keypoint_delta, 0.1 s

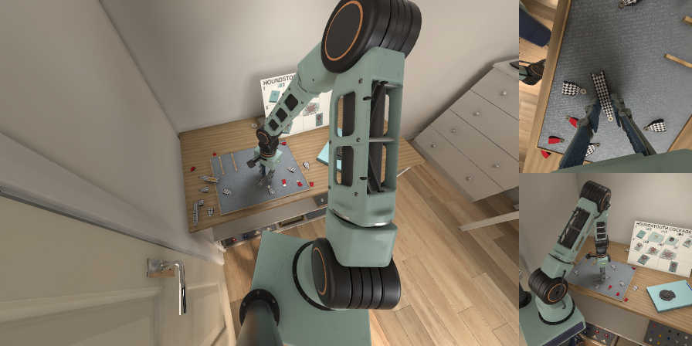R 32 698 409, 0 100 0, -80 0 60, 25. Base. Camera 730, 0 86 52, 100 0 0

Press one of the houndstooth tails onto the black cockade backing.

R500486501480500515520500485 B500500500
